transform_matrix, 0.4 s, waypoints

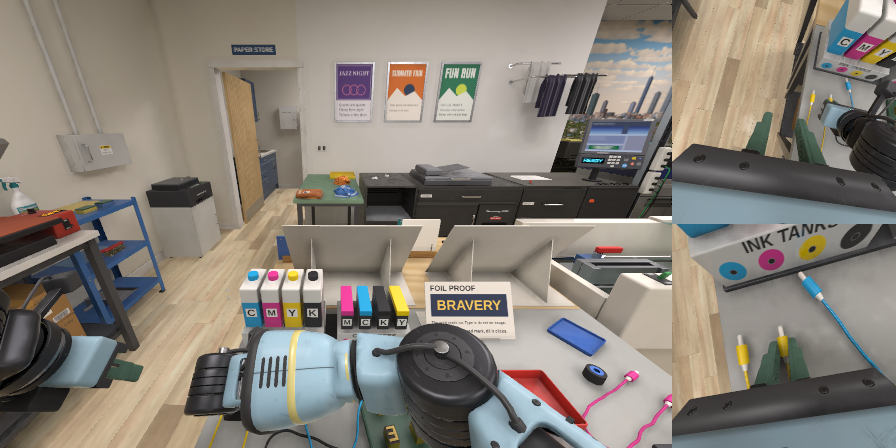R 507 168 16, 50 -1 -86, -2 -100 0, 13. L 413 321 204, 50 0 -87, 0 -100 -1, 33. Base. Head 0 22. Camera 169 0 540, 93 0 -38, 0 -100 0
right matrix: 0.865 -0.021 0.502 0.507 -0.016 -1.000 -0.014 0.168 0.502 0.005 -0.865 0.016; gripper: 0.013
left matrix: 0.866 -0.003 0.500 0.413 -0.006 -1.000 0.003 0.321 0.500 -0.006 -0.866 0.204; gripper: 0.033
base: 0.000 0.000 0.000
head: 0.000 0.388

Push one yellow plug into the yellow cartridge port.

right matrix: 0.864 -0.021 0.502 0.508 -0.017 -1.000 -0.014 0.132 0.503 0.004 -0.864 0.116; gripper: 0.000
head: 0.000 0.385
